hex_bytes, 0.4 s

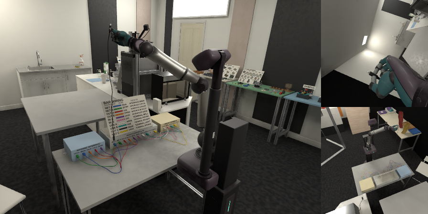R -279 -10 1159, -89 -38 -25, -27 0 96, 1, tips 19 35 106, 19 56 108, 7 45 62, -10 43 56, -22 42 50. Base. Camera 901, 1 34 94, 100 -4 0

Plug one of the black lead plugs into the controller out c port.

876814835800800800FFF800800800800800800800800800800800800800800800800800800
